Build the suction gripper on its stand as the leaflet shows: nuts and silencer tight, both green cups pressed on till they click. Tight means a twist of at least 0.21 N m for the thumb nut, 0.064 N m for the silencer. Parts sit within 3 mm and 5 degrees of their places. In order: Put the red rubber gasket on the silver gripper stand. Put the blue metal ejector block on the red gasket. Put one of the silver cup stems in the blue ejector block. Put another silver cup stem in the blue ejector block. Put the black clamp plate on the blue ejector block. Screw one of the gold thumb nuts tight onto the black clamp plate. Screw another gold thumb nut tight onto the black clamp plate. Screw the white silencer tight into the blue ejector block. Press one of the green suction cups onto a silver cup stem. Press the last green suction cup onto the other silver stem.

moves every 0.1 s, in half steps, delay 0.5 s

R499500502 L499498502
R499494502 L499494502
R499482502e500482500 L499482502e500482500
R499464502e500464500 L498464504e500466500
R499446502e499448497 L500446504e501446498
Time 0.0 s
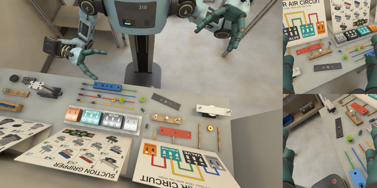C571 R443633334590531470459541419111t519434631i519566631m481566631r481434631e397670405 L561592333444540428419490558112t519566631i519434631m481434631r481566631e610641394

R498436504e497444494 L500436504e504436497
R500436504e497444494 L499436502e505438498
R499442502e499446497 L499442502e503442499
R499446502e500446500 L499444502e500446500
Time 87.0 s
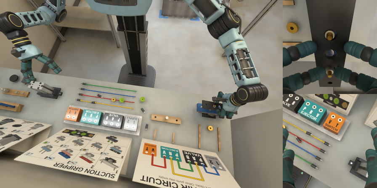C571 R379632323522574437406500467111t519434631i519566631m481566631r481434631e372628424 L596672287500600499518501598031t519524608i519477609m481487605r481513605e581606362

L499510502
L499512502
L499512502
L499512502
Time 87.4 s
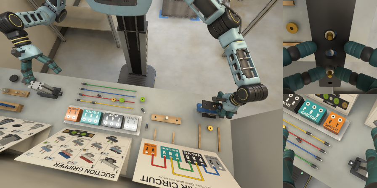C571 R379632323522574437406500467111t519434631i519566631m481566631r481434631e372628424 L596672287500600499518501598031t519524608i519477609m481487605r481513605e581606363

hold
hold
hold
hold
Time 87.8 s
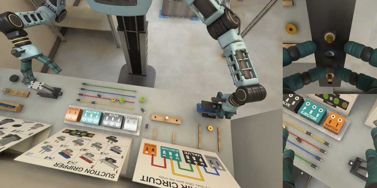C571 R379632323522574437406500467111t519434631i519566631m481566631r481434631e372628424 L596674287500600499518501598031t519524608i519477609m481487605r481513605e581607362

L498502504
L498506504
L498508504
L499510502
L499510502
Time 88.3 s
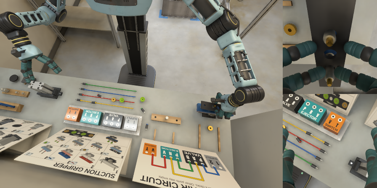C571 R379632323522574437406500467111t519434631i519566631m481566631r481434631e372628424 L596675287500600499518501598031t519524608i519477609m481487605r481513605e580607362

L499510502
L499508502
L499508502
hold
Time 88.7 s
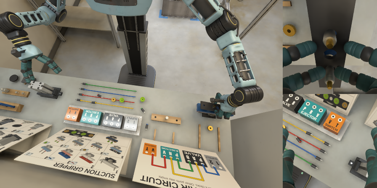C571 R379632323522574437406500467111t519434631i519566631m481566631r481434631e372628424 L596677287500600499518501598031t519524608i519477609m481487605r481513605e580608362

L498502504
hold
hold
hold
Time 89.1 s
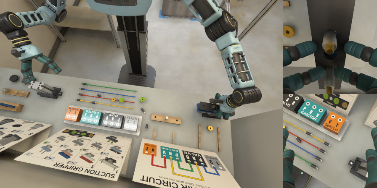C571 R379632323522574437406500467111t519434631i519566631m481566631r481434631e372628424 L596679287500600499518501598031t519524608i519477609m481487605r481513605e579608361

L499500502
L499504502
L499506502
L499506502
L499506502
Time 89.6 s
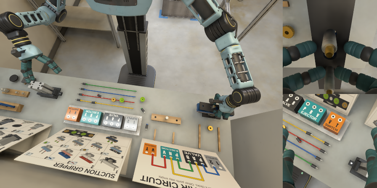C571 R379632323522574437406500467111t519434631i519566631m481566631r481434631e372628424 L596679287500600499518501598031t519524608i519477609m481487605r481513605e579609361

L498508504
L500508504
L500506504
L501504503
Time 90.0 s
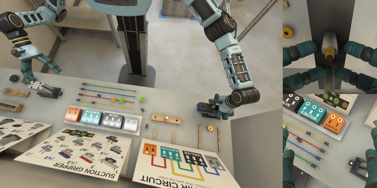C571 R379632323522574437406500467111t519434631i519566631m481566631r481434631e372628424 L596681287500600499518501598031t519524608i519477609m481487605r481513605e578609361

hold
hold
hold
L499500502
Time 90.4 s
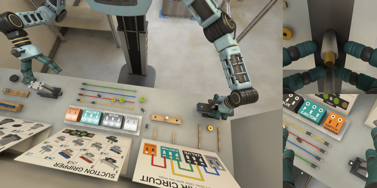C571 R379632323522574437406500467111t519434631i519566631m481566631r481434631e372628424 L596682287500600499518501598031t519524608i519477609m481487605r481513605e578609360

L499502502
hold
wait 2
Lt500494497i500511494m500499500
Lt500499505i500506503m500494509r500506509
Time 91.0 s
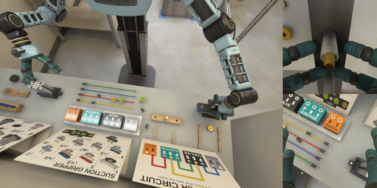C571 R379632323522574437406500467111t519434631i519566631m481566631r481434631e372628424 L596683287500600499518501598031t519524608i519477609m481487605r481513605e578610360

Lt500514517i500488517m500479522r500521522
Lt500530522i500469523m500460526r500540526
Lt500540518i500458518m500453519r500547519
Lt500528507
Lt500513501r500545507
Lt500506500i500492499m500491499r500550501
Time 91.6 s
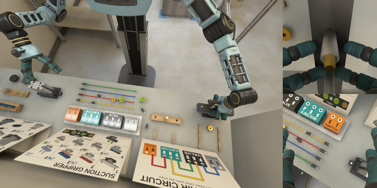C571 R379632323522574437406500467111t519434631i519566631m481566631r481434631e372628424 L596682287500600499518501598031t519524611i519477611m481484609r481516609e578609360

L508508498499500502500t500496500i500506500m500506500r500548498
L507508499499500502500t500493500i500508500r500554494
Lm500507500r500552487
Lr500506496
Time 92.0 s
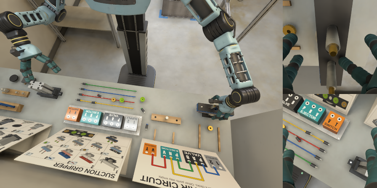C571 R377632324523574436406500467111t519434631i519566631m481566631r481434631e372628424 L596678286503600499518501598107t519562631i519439632m481440632r481522629e578608359

R494500506 Lr500488502
L495486504t500495500i500505500m500504500
L496458503500500500500t500489500i500511500m500511500r500480504
L499428502t500489500i500511500r500483502
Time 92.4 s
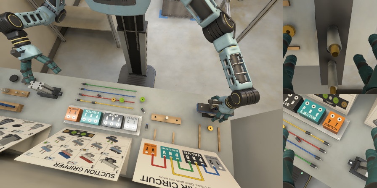C571 R379632323522574437406500467111t519434631i519566631m481566631r481434631e372628424 L597679286503600500518499598101t519559632i519442632m481442632r481565631e578609359

L495404502t500489500i500511500m500511500r500485501
L484398505t500489500i500511500m500510500r500488500
L446418512t500489500i500511500m500511500r500489500
L408448519t500491500i500510500m500511500r500488500
